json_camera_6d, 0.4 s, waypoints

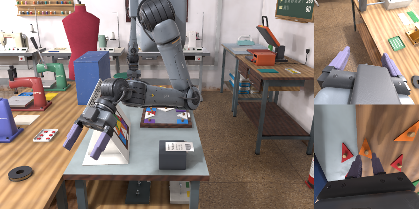R -167 -135 2111, 1 94 34, 98 -7 18, 30. L -212 126 806, -40 83 -39, -85 -18 49, 94. Base. Camera 1489, 0 -94 -34
{"right": {"position": [-0.167, -0.135, 2.111], "rotation": [-0.198, -0.331, 0.923, 0.980, -0.074, 0.183], "gripper": 0.030}, "left": {"position": [-0.212, 0.126, 0.806], "rotation": [-0.336, -0.530, -0.779, -0.855, -0.176, 0.489], "gripper": 0.094}, "base": [0.000, 0.000, 0.000]}

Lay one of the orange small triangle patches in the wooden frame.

{"right": {"position": [-0.169, -0.136, 2.117], "rotation": [-0.189, -0.339, 0.922, 0.982, -0.073, 0.174], "gripper": 0.030}, "left": {"position": [-0.212, 0.127, 0.807], "rotation": [-0.336, -0.530, -0.778, -0.855, -0.176, 0.489], "gripper": 0.094}, "base": [0.000, 0.000, 0.000]}
